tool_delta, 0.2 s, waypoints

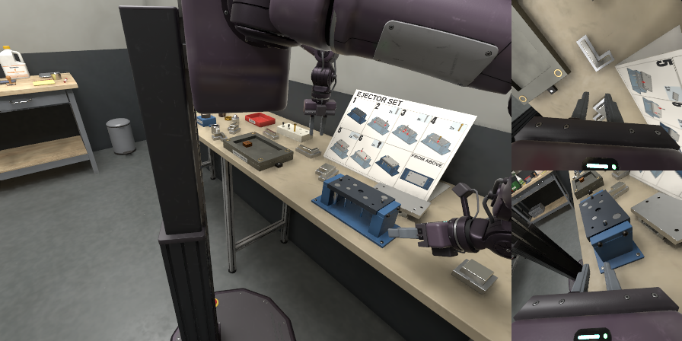R 346 444 484, -50 57 65, 87 28 41, 26. L 238 378 974, 1 100 -1, 100 -1 -4, 29. Base. Camera 510, 0 49 87, 100 -1 0

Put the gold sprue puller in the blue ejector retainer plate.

R500500500 L549488502501500484500 B500500500
